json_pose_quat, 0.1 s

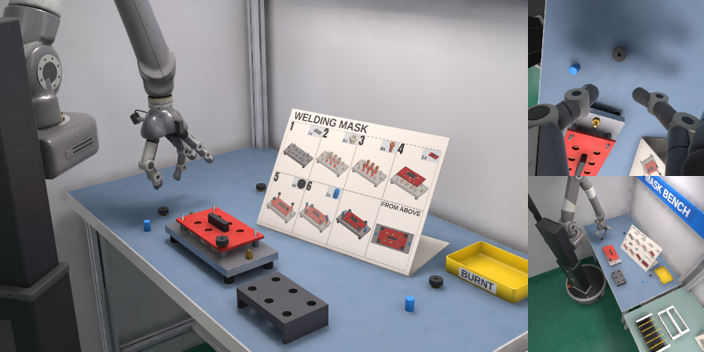R 364 -135 117, 0 -1 -100, 94 -33 0, 44, tips 0 -35 176, 30 124 158, 0 32 178, -30 125 157. Base. Camera -993 -842 685, 89 30 -36, 31 -95 -3
{"arm": {"position": [0.364, -0.135, 0.117], "rotation": [0.002, 0.816, 0.578, -0.003], "gripper": 0.044, "thumb": [0.000, -0.035, 0.176], "index": [0.030, 0.124, 0.158], "middle": [0.000, 0.032, 0.178], "ring": [-0.030, 0.125, 0.157]}, "base": [0.000, 0.000, 0.000]}

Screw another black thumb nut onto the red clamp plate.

{"arm": {"position": [0.377, -0.112, 0.088], "rotation": [0.001, 0.723, 0.691, 0.000], "thumb": [0.000, -0.035, 0.175], "index": [0.030, 0.125, 0.157], "middle": [0.000, 0.033, 0.178], "ring": [-0.030, 0.126, 0.157]}}
